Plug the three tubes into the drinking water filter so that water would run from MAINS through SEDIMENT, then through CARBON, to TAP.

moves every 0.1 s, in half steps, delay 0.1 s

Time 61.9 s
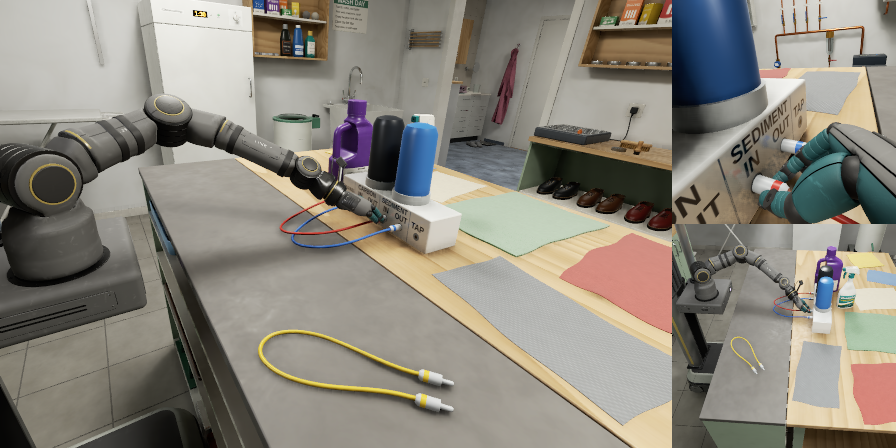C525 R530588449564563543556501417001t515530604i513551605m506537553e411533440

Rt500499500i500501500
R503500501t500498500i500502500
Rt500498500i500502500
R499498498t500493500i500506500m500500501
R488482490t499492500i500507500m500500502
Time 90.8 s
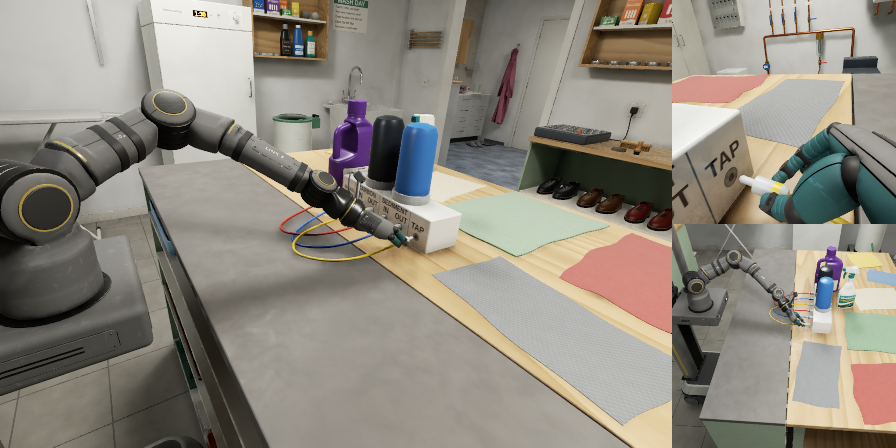C525 R539589420565564541553500415003t514529604i514551605m505538552e422529417

R512502505
R512502505
R511502503
R509500504
R509498504
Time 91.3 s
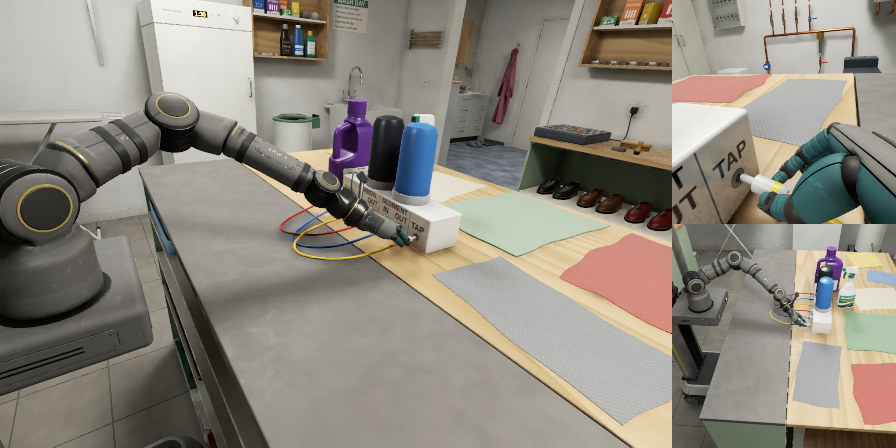C525 R541589421565564541553500415003t515529604i514550604m505538552e423530417

R509496504500502500500
R506496504
R506494504501504502500
R506494504503504501500
R506496504t500511496i501489496
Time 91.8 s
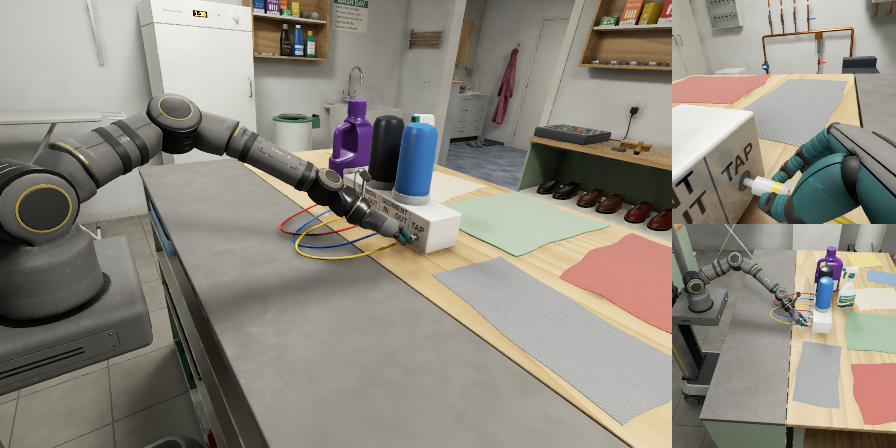C525 R542588422566564540552501414003t514529604i514550604m505538552e424530416

R506498504t501514495i502487495
Rt502517494i502484494
Rt503519493i503482492
Rt504521492i504480491
Rt504522491i505478490
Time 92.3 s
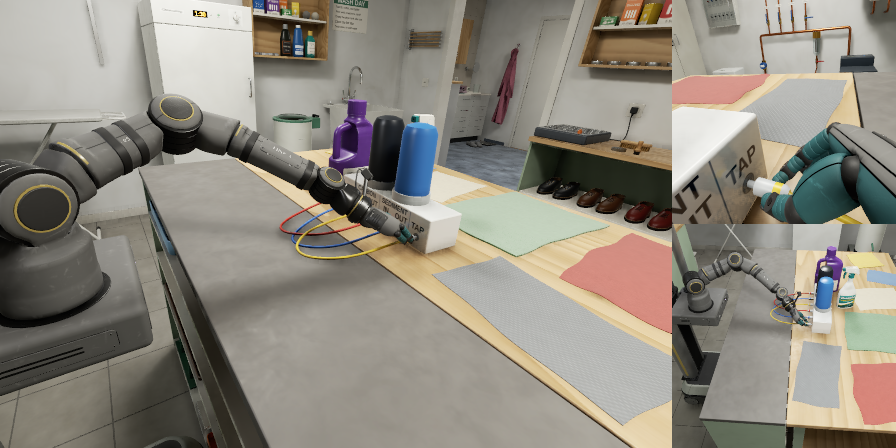C525 R543588422566564540551501414002t513530604i513550604m505538552e425531416

Ri504478490
hold
R504498500t503522490
R507496501
R511496503
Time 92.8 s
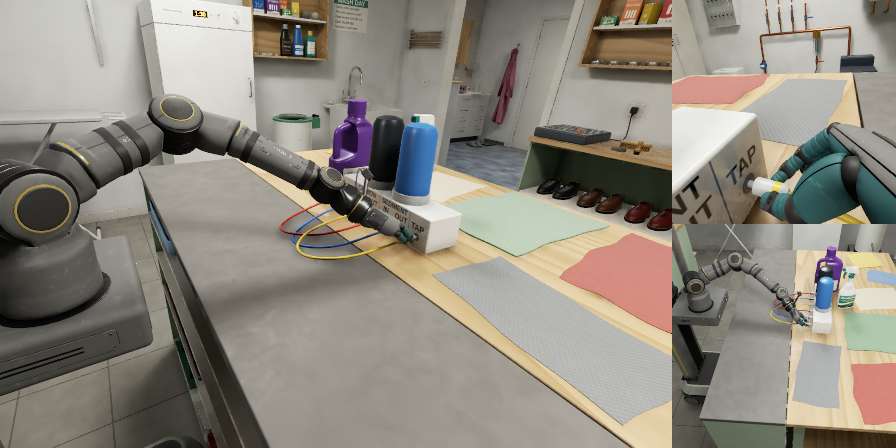C525 R543588422566564540551501414001t513530604i514550605m505538552e425531416

R512498505
R513498507
R514500509
R514500511
R515500512t507521491
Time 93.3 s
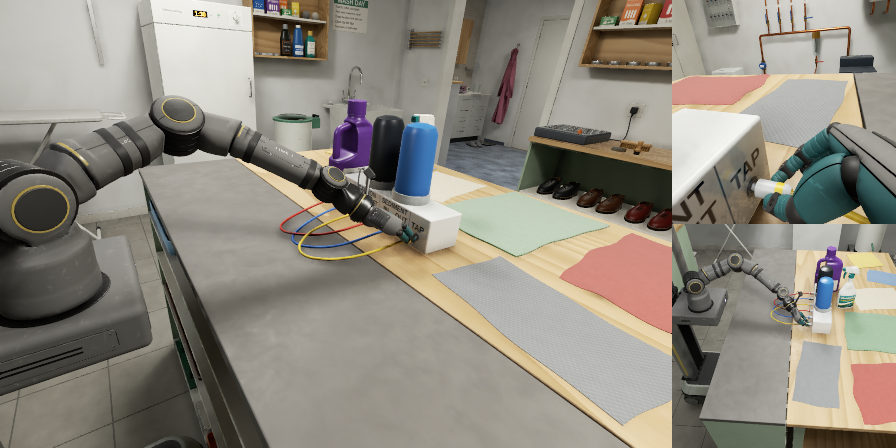C525 R544588422566564539550501414001t511530603i514550605m505538552e427531415

R517500511
hold
hold
R510500506
Rt508522491
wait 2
R506500504
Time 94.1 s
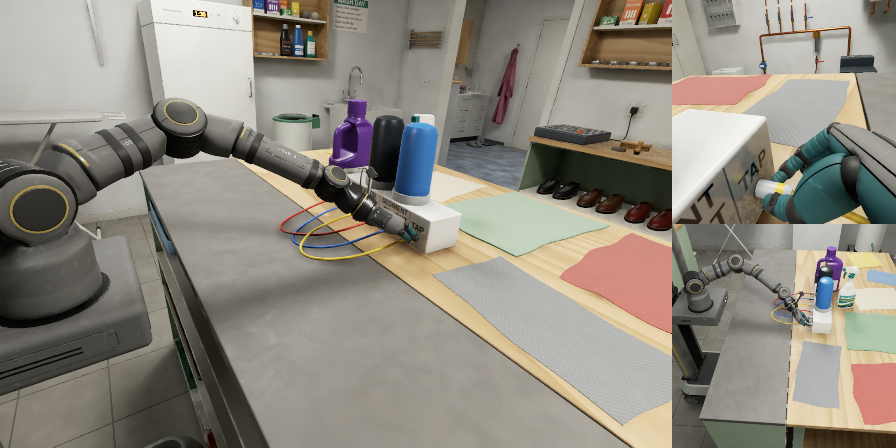C525 R545588423566564539550501414001t511530604i514550605m505538552e428532415

R500500500t509522490
R499500498
R498500496
hold
R501498497
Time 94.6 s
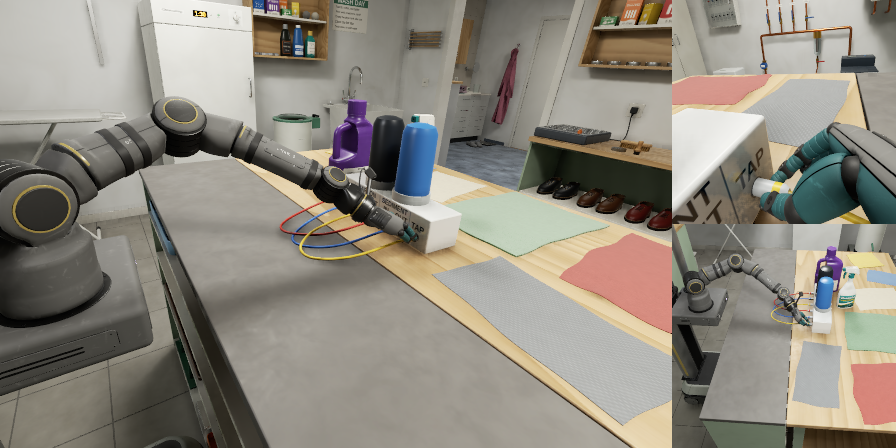C525 R545588423566564540551501414002t514529604i515550605m505538552e427532415

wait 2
R502498499t503512496i501489496
R504498500t500501500i500499500
Rt500499500i500501500
Rt501499500i500502500
Rt501499500i500502500
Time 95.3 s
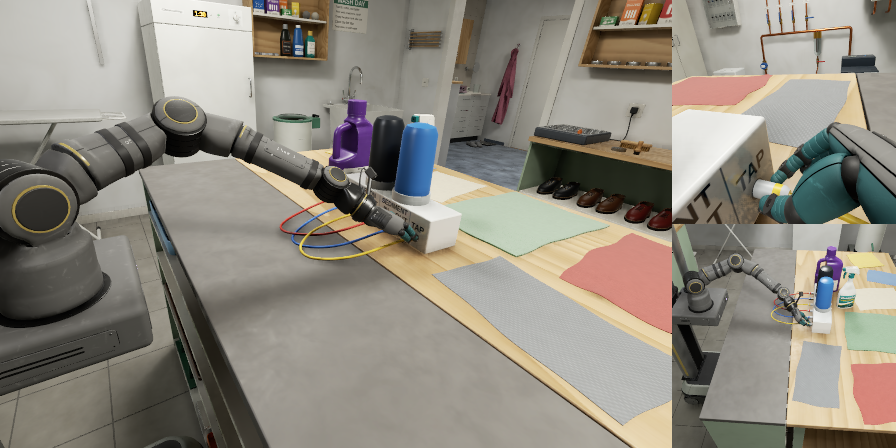C525 R545587423566564540551501414005t513527604i515551605m505538552e427532415

R499498498t501498500i500503500
R489484492t500493499i499506500m500499504
R474468484t500495500i499503500m500499505
R461454477t500493500i499505500m500500505
R451446471t499496500m500500505
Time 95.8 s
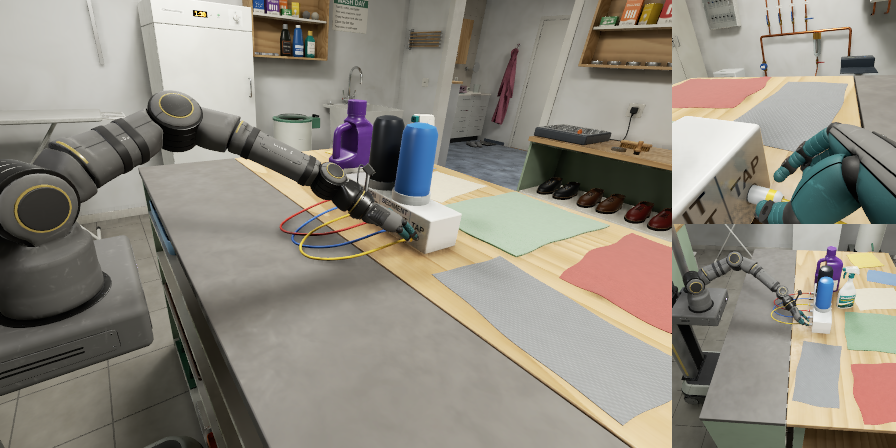C525 R543584422566563540551501414012t513522604i514556605m505537556e425529415

R442438467t499492500i499509500m500500505
R436430463t499498500i499503500
R431424461t500493500i500507500e432422481
R433426460t500497500i500503500m500500501e431424475
R442436465t500492500i500508500m500500501e439438473
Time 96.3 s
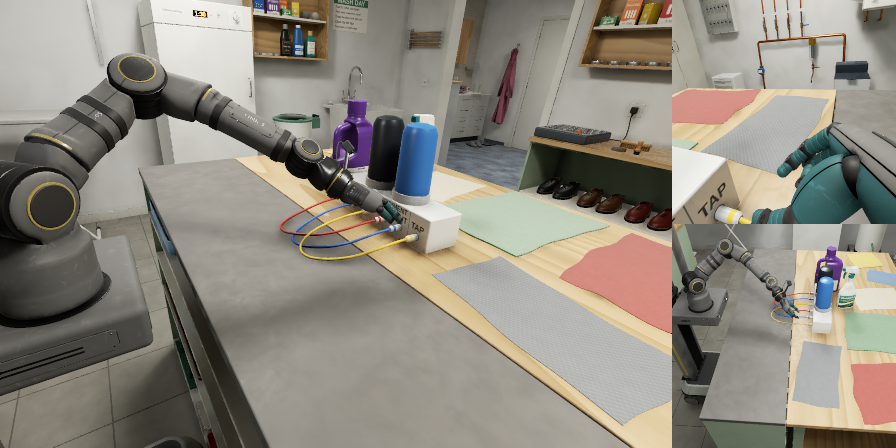C525 R530570414566563540551501414024t513514604i513564605m505537562e413515415

R454452472t500489500i500511500e452454477
R473472482t500484500i500516500e470474486
Rt500482499i500517499e487488493
R499496498t500486499i500513499
hold
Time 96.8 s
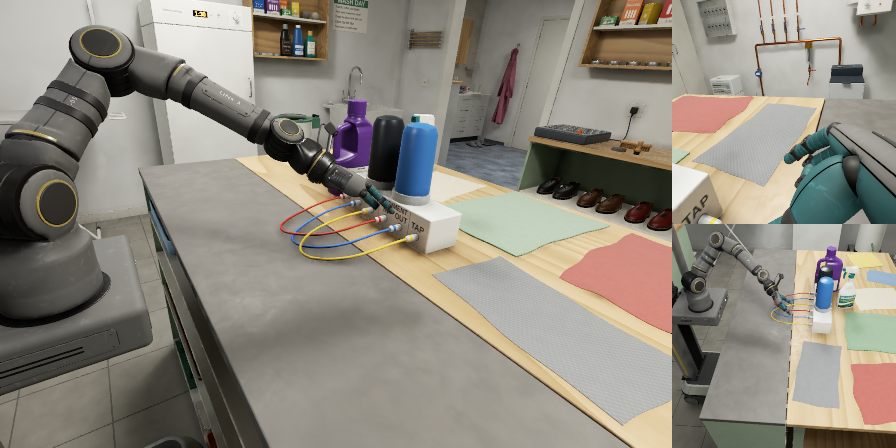C525 R522562410566563540551501414053t512495604i513584605m505537562e403505410

hold
hold
hold
hold
hold
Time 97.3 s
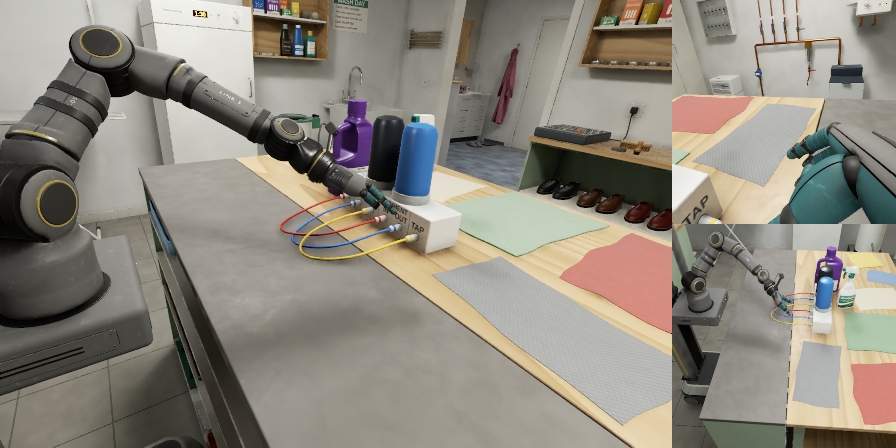C525 R522562410566564540551501414060t512490603i513589604m505537562e403505410

hold
hold
hold
